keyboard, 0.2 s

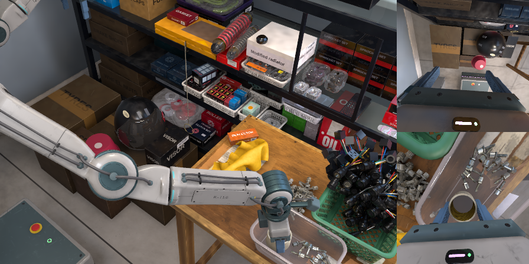R 200 953 576, 17 99 1, 1 0 -100, 57. L -476 771 1454, 0 100 0, 77 0 -64, 110. Camera 977, -1 70 71, 100 1 0

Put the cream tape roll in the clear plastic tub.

R> z15
